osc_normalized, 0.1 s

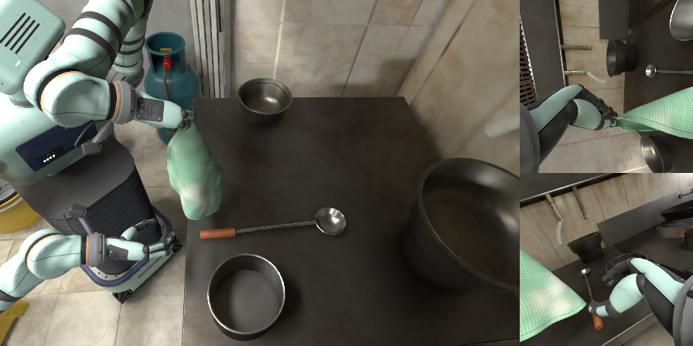R 531 1 989, -8 91 -41, 100 9 0, 42, tips 13 12 105, 17 67 105, 3 67 105. L 496 138 1195, -20 65 -73, -88 -44 -15, 0, tips 13 -35 105, 20 -41 105, 4 -36 104. Camera 845 -116 1613, -33 49 -81, 77 63 7

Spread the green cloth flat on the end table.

[-0.013, 0.008, 0.002, -0.009, 0.011, -0.028, -0.05, 0.000, 0.000, 0.000, 0.000, 0.000, 0.000, 0.000, 0.000, 0.000, 0.022, 0.007, 0.004, 0.020, -0.018, 0.027, 1.00, 0.000, 0.000, 0.000, 0.000, 0.000, 0.000, 0.000, 0.000, 0.000]
